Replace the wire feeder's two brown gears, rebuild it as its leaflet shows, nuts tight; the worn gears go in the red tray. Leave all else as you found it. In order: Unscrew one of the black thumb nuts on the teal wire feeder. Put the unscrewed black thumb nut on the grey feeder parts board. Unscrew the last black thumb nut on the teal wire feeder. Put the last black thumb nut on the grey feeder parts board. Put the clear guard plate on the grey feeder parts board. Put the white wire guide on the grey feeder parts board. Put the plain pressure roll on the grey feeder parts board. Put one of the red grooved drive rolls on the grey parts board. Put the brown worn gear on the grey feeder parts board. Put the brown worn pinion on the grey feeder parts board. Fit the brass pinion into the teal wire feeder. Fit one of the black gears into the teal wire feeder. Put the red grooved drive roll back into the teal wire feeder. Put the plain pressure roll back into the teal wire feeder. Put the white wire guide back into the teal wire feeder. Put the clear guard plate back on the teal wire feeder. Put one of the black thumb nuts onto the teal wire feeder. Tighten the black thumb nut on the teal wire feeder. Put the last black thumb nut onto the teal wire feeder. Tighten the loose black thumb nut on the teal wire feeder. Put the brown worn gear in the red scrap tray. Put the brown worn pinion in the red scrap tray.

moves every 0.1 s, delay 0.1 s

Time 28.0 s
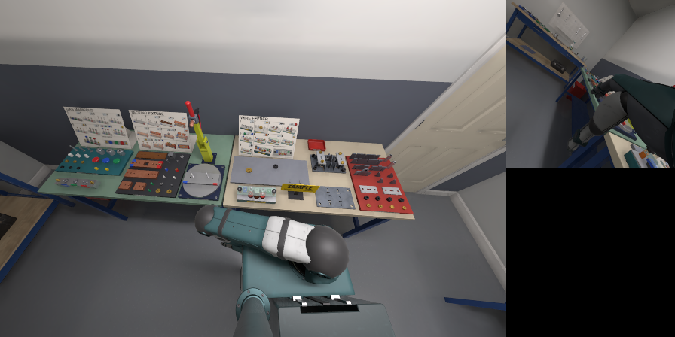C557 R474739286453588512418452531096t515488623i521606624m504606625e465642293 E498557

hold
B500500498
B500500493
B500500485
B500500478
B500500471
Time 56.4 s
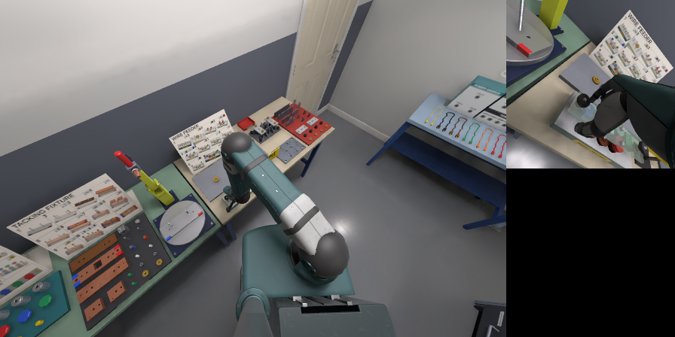C557 R466739353500600500436500577034t515514624i514583625m507544574e489598331 E498557

hold
Ri501494500
Ri501494500
R500500497i501494500
R498499488500497500500i501493500
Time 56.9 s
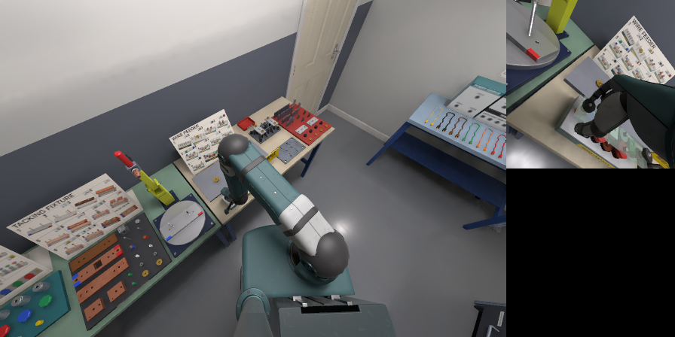C557 R463739351500600500434500575034t515514624i515583625m507544574e487598330 E498557

R497499478500495500500i501492500
R505500476
R513500481i501489499
R516500496500502500500i500494499
R515500511500505500500i499502500
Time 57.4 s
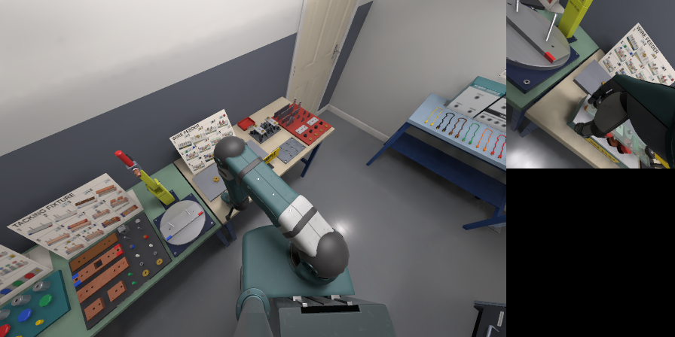C557 R465739343500600500431500572031t515514624i516575625m507544574e485598328 E498557

R512500521500506500500i499505500
R508500525500506500500i499508501
R497500525i498512501
R487501520i499514501
R483500504500497499500
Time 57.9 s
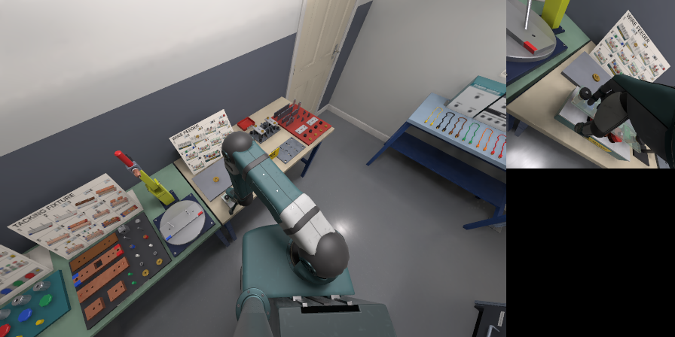C557 R468739353499600500437500578032t515514624i515579625m507544574e489598332 E498557

R484499489500495499500i501500500
R489499480500495500500i500497500
R494500476500495500500i500495500
R504500477i501492500
R512500482i501490500
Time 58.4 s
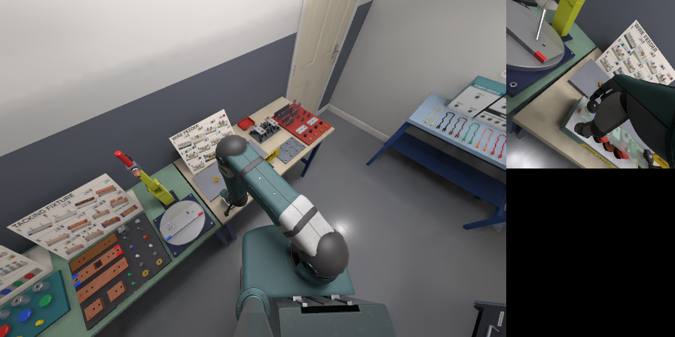C557 R462739346500600500431500572036t515514624i515586625m507544574e485597327 E498557

R516500495500502500500i500490500
R516500510500505500500i500497500
R513500520500506500500i500502500
R508500526500506500500i499507500
R497500526i498512501
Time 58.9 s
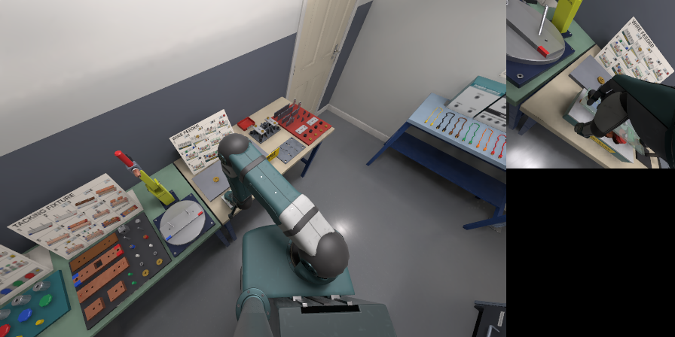C557 R470738348500600500436500576027t515514624i517569624m507544574e489598332 E498557

R487501520i498514501
R483501504500498500500i499510500
R485499489500495500500i500501500
R489499480500494500500i501497500
R494500477500495500500i501495500
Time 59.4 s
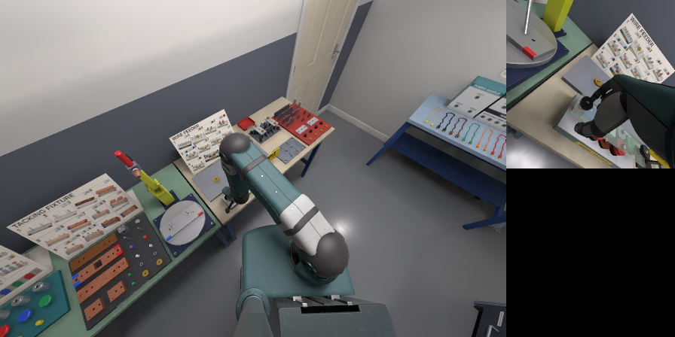C557 R463738351500600500434500575035t515514624i514585625m507544574e487597329 E498557

R504500477500497500500i501492500
R512500481i501490500
R516500495500502500500i500491500
R516500510500505500500i500498500
R513500520499506500500i500502500
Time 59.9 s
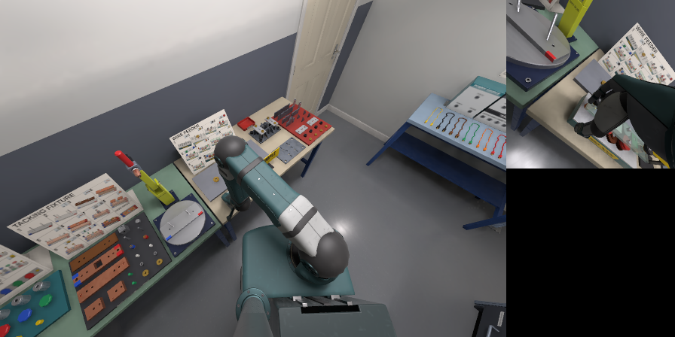C557 R466738343500600501432500573031t515514624i516577625m507544574e485598329 E498557

R508500526500506500500
R497501526500504500500i498511501
R487501520500501500500i498514501
R483500505500497500500i499511500
R484499489500495500500i500501500
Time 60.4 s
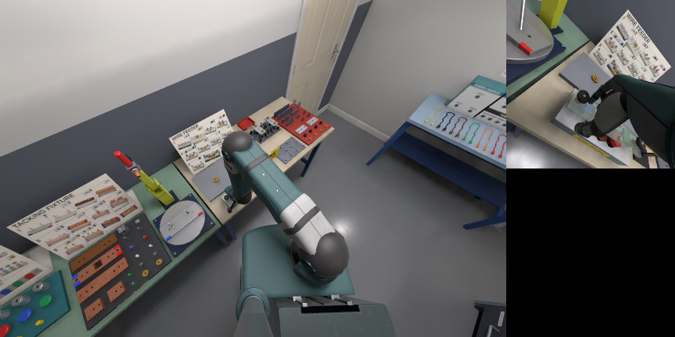C557 R467739353500600500437500578033t515514624i515580626m507544574e489598331 E498557

R489499480500495500500i501497500
R494500477500495500500
R504500477i501492500
R513500482i500491500
R516500496500502500500i500492499
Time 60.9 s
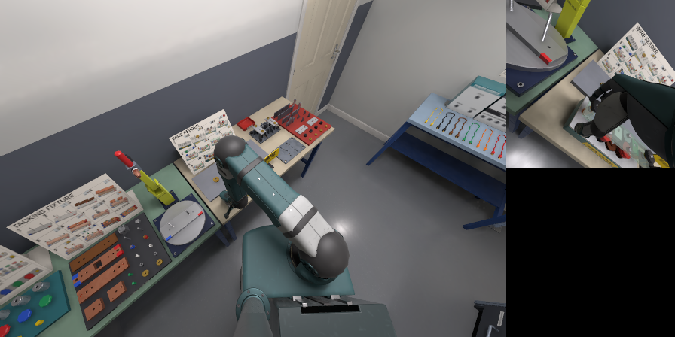C557 R463738345500600500431500572035t515514624i516584626m507544574e485597327 E498557

R515500510500505500500i500498500
R512500520500506500500i500502500
R508501526500506500500i498507501
R498501526i498512501
R487501520i498514501
